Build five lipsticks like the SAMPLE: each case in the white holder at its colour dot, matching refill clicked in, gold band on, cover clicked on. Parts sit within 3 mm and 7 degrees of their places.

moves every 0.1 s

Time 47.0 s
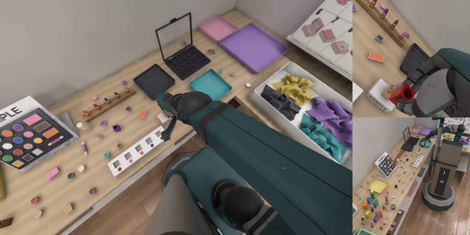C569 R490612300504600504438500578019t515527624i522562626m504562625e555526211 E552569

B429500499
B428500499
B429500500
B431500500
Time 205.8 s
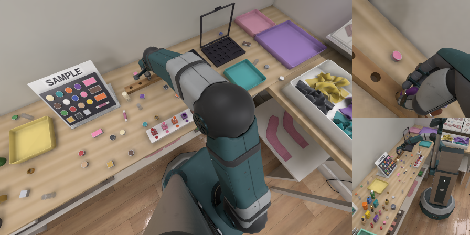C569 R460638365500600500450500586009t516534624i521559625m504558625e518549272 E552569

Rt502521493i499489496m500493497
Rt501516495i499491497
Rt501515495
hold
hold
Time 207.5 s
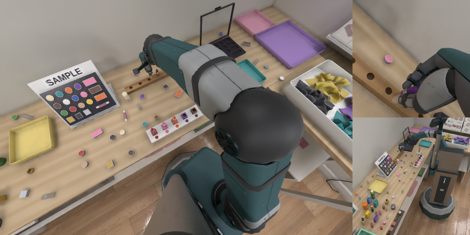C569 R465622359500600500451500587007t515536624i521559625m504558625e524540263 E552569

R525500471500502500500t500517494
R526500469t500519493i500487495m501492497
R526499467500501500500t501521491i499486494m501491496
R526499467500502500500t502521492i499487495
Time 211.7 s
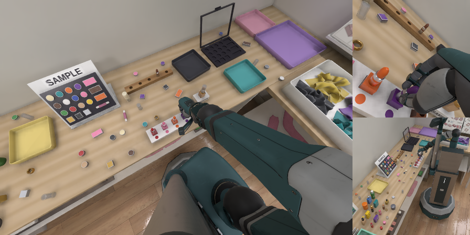C569 R508634308499600501462498592006t515537624i521558625m504558625e549525219 E552569

R501502500
R500503499
R500504499
hold
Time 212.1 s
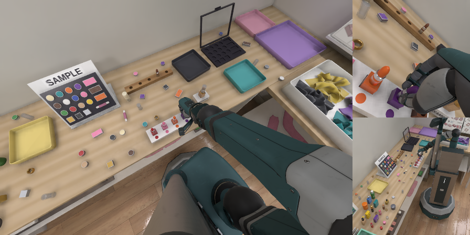C569 R508634308499600502462498592006t515536624i521558625m504557625e549525220 E552569

R500500500500500500500
hold
hold
hold
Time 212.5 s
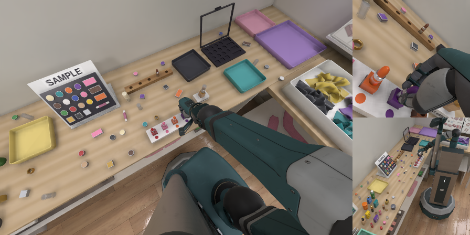C569 R508634308499600502462498592007t515536624i521558625m504557625e549525219 E552569

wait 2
Rt502515495i499490496m500494497
Rt501504499i500497499m500498499
Rt500499500i500501500m500501500
Rt500497500i500503500m500503500
Rt500495500i500505500m500506500
Rt500487500i500514500m501511500
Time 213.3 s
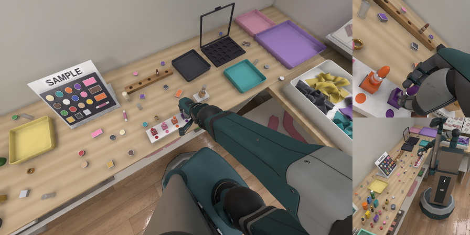C569 R508634308499600502462498592016t515532624i521563625m504562625e549525219 E552569

Ri500512500m500512500
Rt500492500i500506500m500508500
Rt500498500m500503500
hold
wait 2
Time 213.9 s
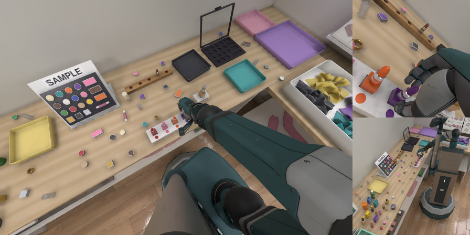C569 R508634308499600502462498592034t515522624i521571625m504572625e549525219 E552569

R500497499t500501500i500501500
R500494499t500507499i500497500m500498500
R500490500t500502500i500498500
R500487501t500507499i499496500
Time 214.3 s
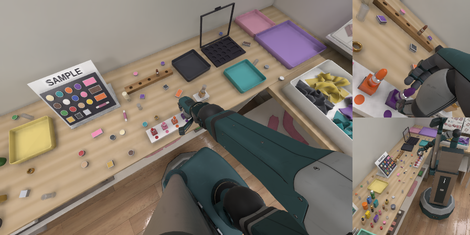C569 R508631307499600502462498592029t515526624i521569625m504570625e550525217 E552569

R500483502t500498500i500500501
R499481504
R495483510i500501500
R490487517
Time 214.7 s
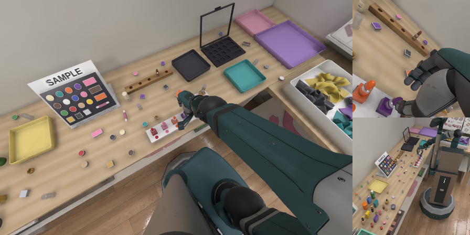C569 R507624311499600502462498592030t515525624i521569626m504570625e551525215 E552569

R487493524
R484498529500499500500
R481501533
R478501536500499500500
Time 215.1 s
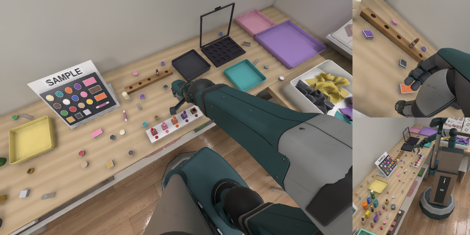C569 R500623323499600501461499592030t515524624i521569625m504570625e546525226 E552569

R478501538500499500500
R479501538500499500500
R479500538500499500500
R478499538
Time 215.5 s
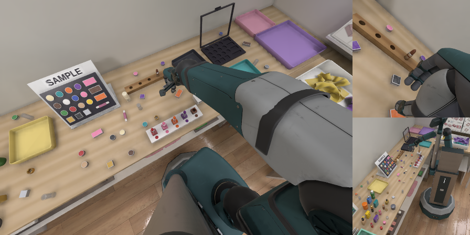C569 R491623339500600500459500591030t515524624i521569625m504570625e539528242 E552569

R477500538501499500500
R478502539
R478501539
R478500538500499500500
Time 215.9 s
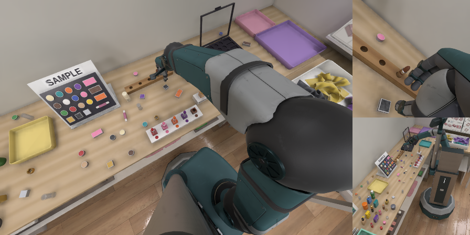C569 R481624356500600500458500591030t515524624i521569625m504570625e532534256 E552569

R479500535
R481501533
R484504529
R487510524
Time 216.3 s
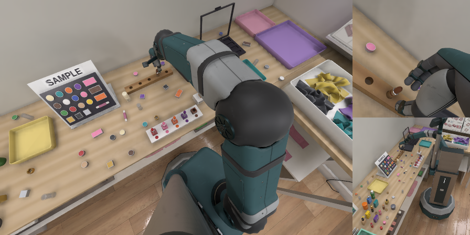C569 R474625369500600499458501591030t515524624i521569625m504570625e526543268 E552569

R492516516
R496521509
R499521503
R500519500
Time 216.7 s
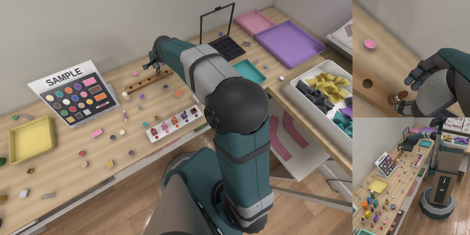C569 R472633372500600500458500591030t515524624i521569625m504570625e523548273 E552569

R499515499
R499511500
R499506500
R500503500
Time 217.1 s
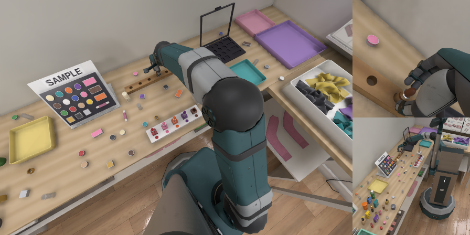C569 R472637372500600500458500591030t515524624i521569625m504570625e523549275 E552569

hold
hold
hold
R501500498
hold
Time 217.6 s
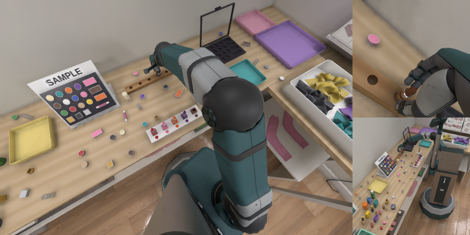C569 R472638372500600500458500591030t515524624i521569625m504570625e523549275 E552569

R501500498
R500500498
hold
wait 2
Rt500504500i500495500m500495500
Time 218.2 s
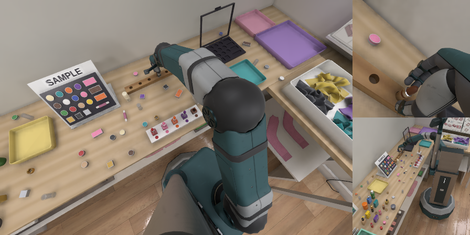C569 R472638371500600500457500591030t515524624i521569625m504570625e523549274 E552569

hold
Ri500495500m500495500
Rt500503500i500495500m500495500
Rt500503500i500495500m500495500
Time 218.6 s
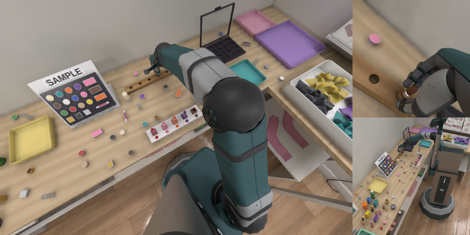C569 R472638371500600500458500591020t515528624i521563625m504564625e523549274 E552569

Ri500495500m500495500
Rt500503500i500495500m500495500
Rt500503500i500495500m500495500
Rt500503500i500494500m500495500
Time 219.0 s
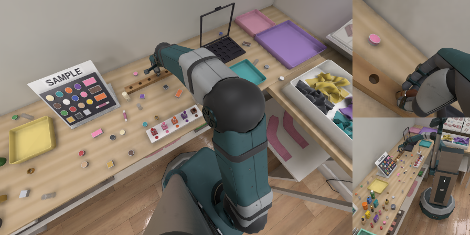C569 R472638371500600500458500591012t516531624i521558626m504558626e523549274 E552569

Rt499500500i500498500m500499500
Rt500509497i500494497m500498498
Rt502518494i499490495m500495497
Rt502520493i499489495m500494497
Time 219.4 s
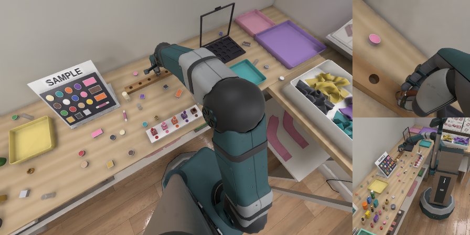C569 R472638371500600500457500591008t515533624i521555625m504557625e523549274 E552569

Rt502514496i499491497m500495498
Rt501514496i499490497m500494498
Ri499490496
hold
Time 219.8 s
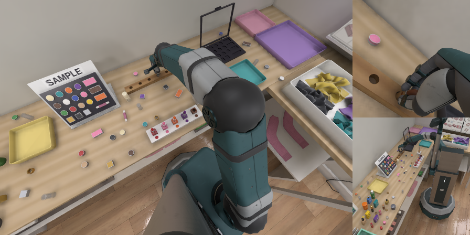C569 R472638371500600500457500591007t515534624i521556626m504557625e523549274 E552569

hold
hold
hold
R501498500
R501496500
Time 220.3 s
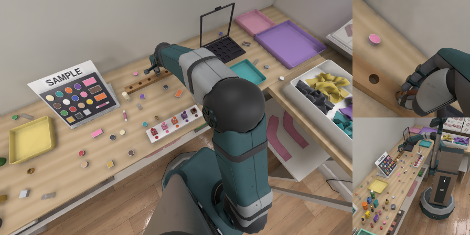C569 R472637371500600500458500591007t515534624i521556625m503556625e523549274 E552569

R500492499
R499488499
R500485499
R501483500
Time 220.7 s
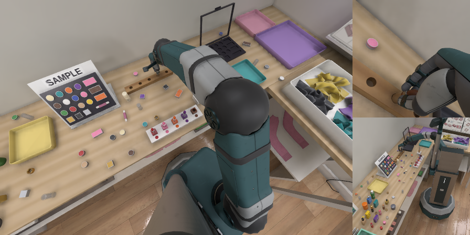C569 R472633371500600500457500591007t515534624i521555625m503556625e523548273 E552569

R502480499
R503477496
R508479489
R513484483500501500500
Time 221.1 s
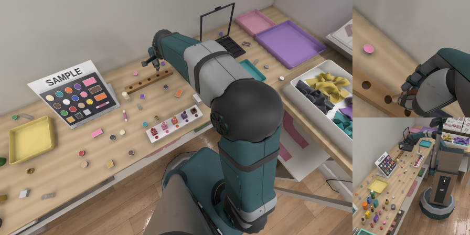C569 R474624369500600500458500591007t515534624i521555625m503556625e526544269 E552569

R519491477
R523497473500502500500
R527499471500502500500
R528498470500502500500t501516494i500489495m501493496
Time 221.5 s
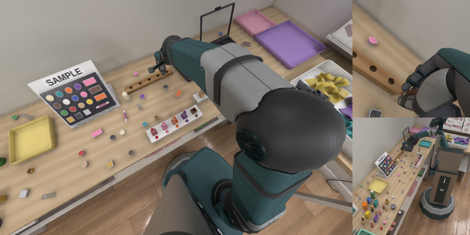C569 R483622359499600501460499592007t515534624i521555625m503556625e531536259 E552569

R528498469500502500500t501515495i500490496
R527499469500503500500t501517494i499489496
R527499470499503500500t501519493i498489496m501492496
R527498471499503499500t501520492i498488495
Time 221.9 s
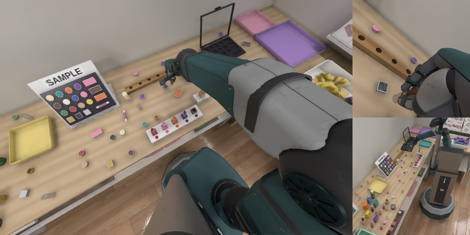C569 R494622346499600501463498593006t515534624i521554625m504557625e538529246 E552569

R526498472500503500500m501491496
R526499471500503500500
R526499470499503500500
R525498470499503500500
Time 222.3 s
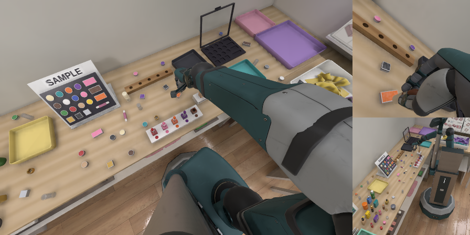C569 R504621333499600502468498595006t515535623i520554625m504557625e544526234 E552569

R525499470500503500500
R526500471500503500500
R524500474499503500500
R521500478499503500500
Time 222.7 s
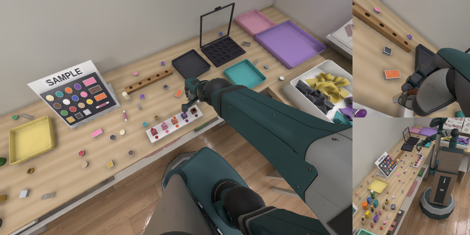C569 R514621321499600502472497596006t515535623i520554625m504557625e548525220 E552569

R517503482500503500500
R513507486500502500500t501516494i500489495
R509511491t500513496i500492497m501493496
R505514496499501499500
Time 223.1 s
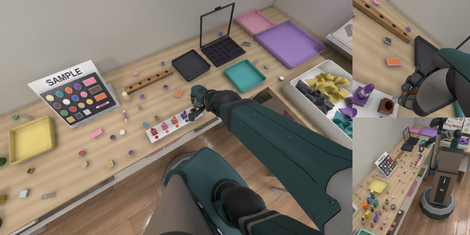C569 R520624315499600503475497597006t515534623i521554625m504557625e550525214 E552569

R502514499
R500511500
R500507501500500500500
hold
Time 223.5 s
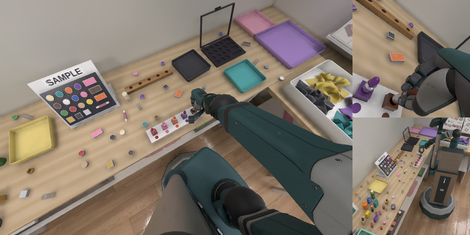C569 R520628315499600502476498597007t515534624i521554625m505557625e549525217 E552569

R500501501
hold
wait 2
R500500499
R500500499499500500500
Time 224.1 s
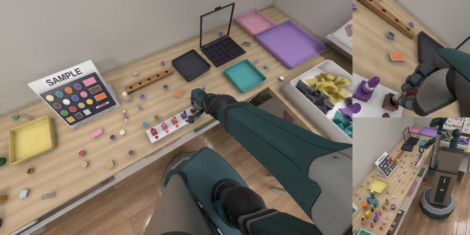C569 R520629315499600502476498597007t515534624i521554625m505557625e549525218 E552569

hold
R500500500498500499500
R500500500498500499500
R500500501498500499500
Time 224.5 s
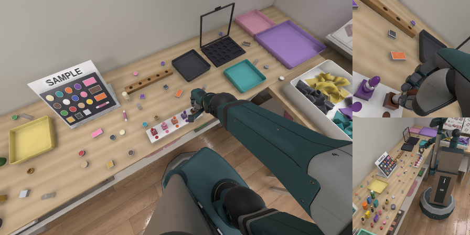C569 R520629315500600499476501597007t515534624i521554625m505557625e549525218 E552569

R500500500498500499500
R500500500498500499500
R500499500498500500500
hold
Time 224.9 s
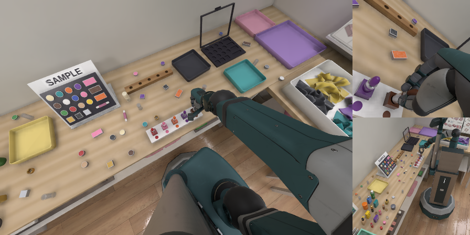C569 R520629315500600496476504597007t515534624i521554625m505557625e549525219 E552569

R500500500499500500500
hold
hold
Rt501514495
hold
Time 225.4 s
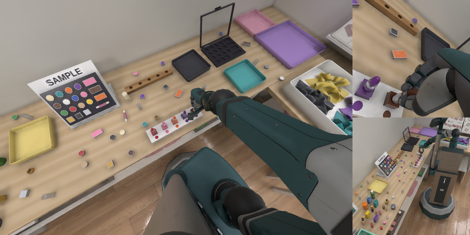C569 R520629315501600495476505597007t515534624i521554625m505557625e549525220 E552569

hold
R499500500
hold
R499501500
R499502500
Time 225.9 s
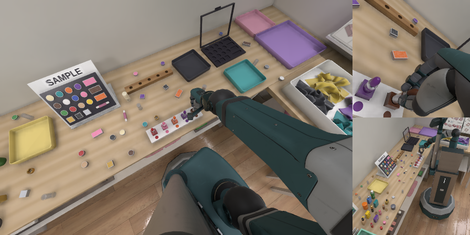C569 R520629315500600495476504597007t515534624i521554625m505557625e549525220 E552569

R500503500
R500503500
R500503499
R500503499
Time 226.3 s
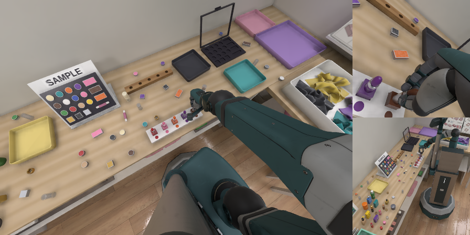C569 R520630315500600495476505597007t515534624i521554625m505557625e548525221 E552569

R500503499
R500504500
R499504500
R499504501
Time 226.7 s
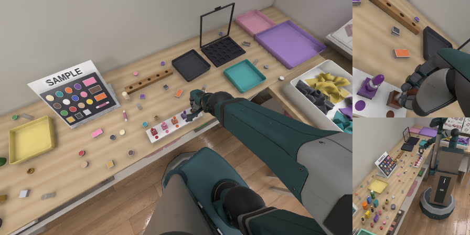C569 R519632315500600495476505597007t515534624i521554625m505557625e548525222 E552569

R500503500
R500503500
R500504500
R500504500
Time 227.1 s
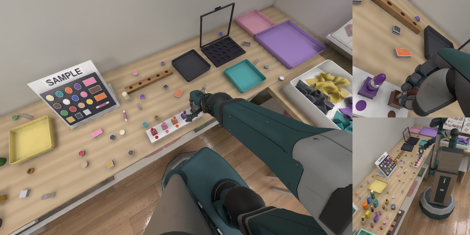C569 R519633315500600495476505597007t515534623i521554625m505557625e548525223 E552569

R501503500
R501502500
Rt502515495m500492496
R500502500t502517494i499491496m500491496
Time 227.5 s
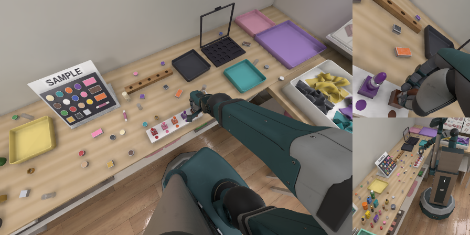C569 R520634315500600496476504597006t515534623i521554625m504557625e548525224 E552569

Rt502519493i499489496
Rt502520492i499489495m501490495
hold
Rt501510497i500494498m500495498
Rt499500500i500500501m499500500
Rt500498500i500502500m500502500
Rt500496500i500504500m500504500
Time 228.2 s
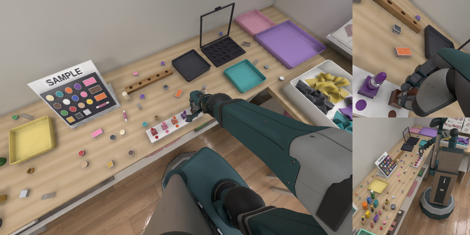C569 R520634315500600496476504597009t516533624i521555626m504558625e547525224 E552569

Rt500490500i500517500m500512500
Rt500486501i500519500m500515500
Rt500492501i500513500m500511500
Ri500504500
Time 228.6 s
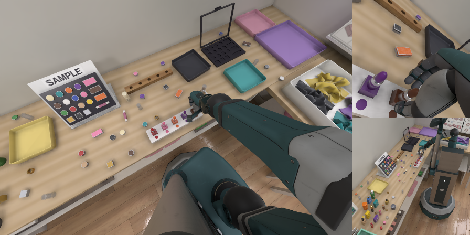C569 R520634315500600495476505597036t515521624i521573625m504572625e547525224 E552569

hold
Rm500499500
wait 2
R500497500t500499500i500501500m500501500
R500494499
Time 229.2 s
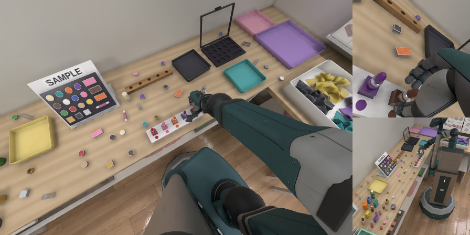C569 R520633315500600495476504597037t515521625i521573625m504572625e548525224 E552569

R501491499
R501488499
R501484500
R499480501
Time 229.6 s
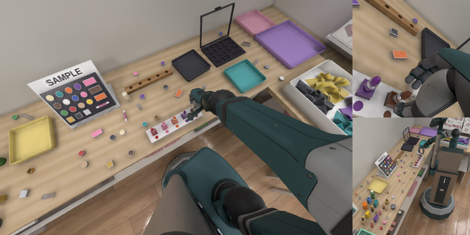C569 R520628315501600495476504597038t515520625i521573625m504573625e549525220 E552569

R493479500500498500500
R486481499500496500500
R477488497501493500500
R469495495501491500500
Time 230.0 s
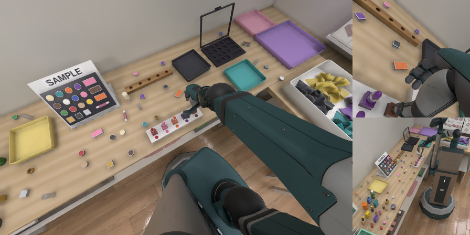C569 R513621314501600497469504595038t515520625i521573625m504573625e550525216 E552569

R463499493501490501500
R459499492502489501500
R458500492502489501500
R457501492502489501500
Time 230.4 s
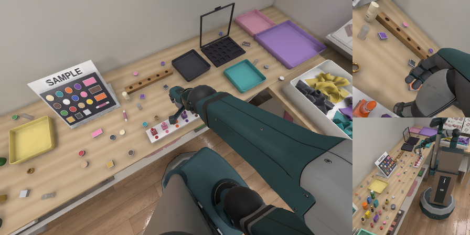C569 R497621312501600499454501589038t515520625i521573625m504573625e549525219 E552569

R456501492501489502500
R456501491501490502500
R457504491502490502500
R460508491502491502500
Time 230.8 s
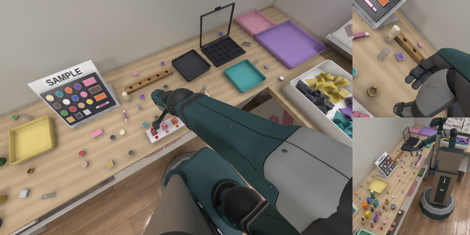C569 R480622309499600501441498581038t515520625i521573625m504573625e545525225 E552569

R469519492501493501500
R479528495500496501500
R489531498
R496529499
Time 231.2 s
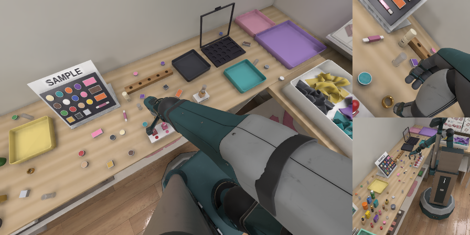C569 R473633308499600501437498578038t515520625i521573625m504573625e539526232 E552569

R499526498
R499523499
R499520499
R500517499
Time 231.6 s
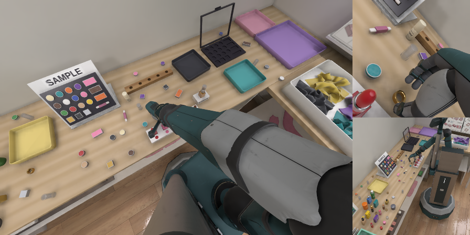C569 R473643307498600501437498578038t515520625i521573625m504573625e534528238 E552569

R501513499
R501510499
R500506500
R500503501
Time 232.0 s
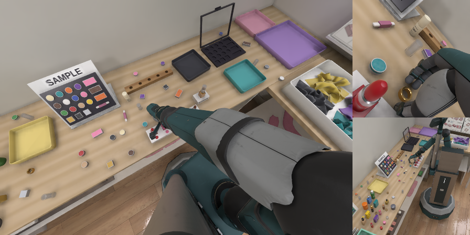C569 R473646307498600501437498578038t515521625i521573625m504573625e532529240 E552569

hold
hold
R500500500
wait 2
R500500500
R500501500
hold
R500502500
R500500500
hold
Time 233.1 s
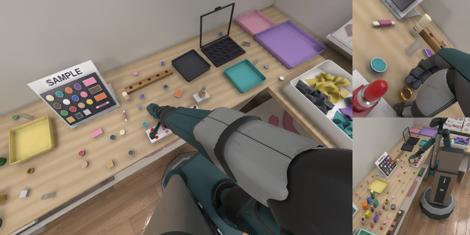C569 R473647307498600501438498578038t515520625i521573625m504573625e532529241 E552569

hold
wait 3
Rt500506500i500495500m500496500
hold
Ri500495500m500496500
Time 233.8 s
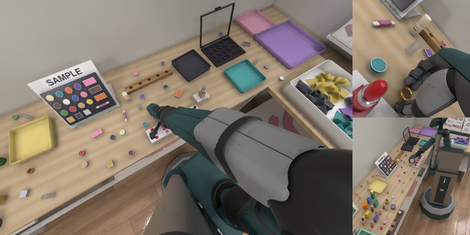C569 R473647307498600501438498578030t515525625i521569625m504570625e532529241 E552569

Rt500505500i500495500m500496500
Rt500505500i500495500m500496500
Rt500505500i500495500m500496500
Rt500505500i500494500m500496500
